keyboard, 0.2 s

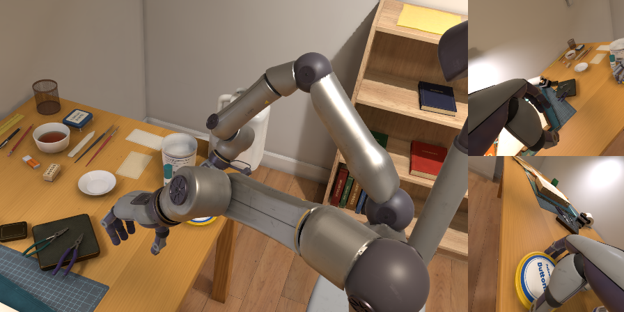R -15 1039 1022, -1 100 -1, -86 -2 -50, 106, tips 16 -15 135, 28 114 137, 6 114 138, -17 107 134. L -112 728 630, -6 100 3, 84 7 -53, 49, tips 17 -19 137, 25 -84 139, 6 -84 138, -15 -85 134. Camera 1054, 5 63 77, 100 -8 0

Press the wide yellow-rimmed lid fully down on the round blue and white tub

R> r17 x8
